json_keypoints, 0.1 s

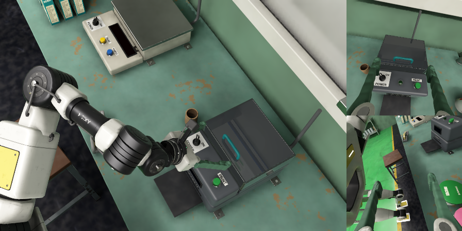R 379 -132 209, -4 86 -51, 98 -6 -19, 124. L 699 251 285, 81 -2 -59, -2 -100 0, 124. Camera 368 -54 1248, 25 41 -88, 87 -49 3
{"right": {"points": [383.5, -235.2, 269.3, 308.0, -127.2, 222.2, 449.1, -136.4, 195.0]}, "left": {"points": [602.4, 253.4, 356.1, 697.8, 179.5, 285.2, 700.8, 323.5, 285.5]}}

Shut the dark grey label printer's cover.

{"right": {"points": [383.4, -234.9, 269.5, 308.0, -126.9, 222.3, 449.1, -136.2, 195.1]}, "left": {"points": [593.5, 253.9, 360.6, 690.3, 179.8, 291.9, 693.2, 323.8, 291.6]}}
